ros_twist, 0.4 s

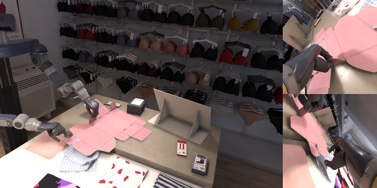R 635 -121 60, 59 13 -79, 55 65 52, 18, tips 15 24 124, 15 70 126, 7 44 74, -10 40 66, -21 39 59. L 631 166 65, 0 12 -99, -100 -5 -1, 0, tips 15 -39 124, 23 -50 125, 6 -52 125, -10 -42 56, -22 -42 51. Base. Camera 1460 -783 820, -40 82 -41, 88 46 7

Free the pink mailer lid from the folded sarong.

right_twist: {linear: {x: -0.014, y: -0.016, z: -0.024}, angular: {x: 0.64, y: -0.11, z: -0.78}}
right_gripper: {position: 0.018}
right_thumb: {thumb_x: 0.000, thumb_y: 0.000, thumb_z: 0.000}
right_index: {index_x: 0.000, index_y: 0.000, index_z: 0.000}
right_middle: {middle_x: 0.000, middle_y: 0.000, middle_z: 0.000}
right_ring: {ring_x: 0.000, ring_y: 0.000, ring_z: 0.000}
right_little: {little_x: 0.000, little_y: 0.000, little_z: 0.000}
left_twist: {linear: {x: 0.000, y: 0.000, z: 0.000}, angular: {x: 0.00, y: 0.00, z: 0.00}}
left_gripper: {position: 0.000}
left_thumb: {thumb_x: 0.000, thumb_y: 0.000, thumb_z: 0.000}
left_index: {index_x: 0.000, index_y: 0.000, index_z: 0.000}
left_middle: {middle_x: 0.000, middle_y: 0.000, middle_z: 0.000}
left_ring: {ring_x: 0.000, ring_y: 0.000, ring_z: 0.000}
left_little: {little_x: 0.000, little_y: 0.000, little_z: 0.000}
cmd_vel: {linear: {x: 0.000, y: 0.000}, angular: {z: 0.000}}
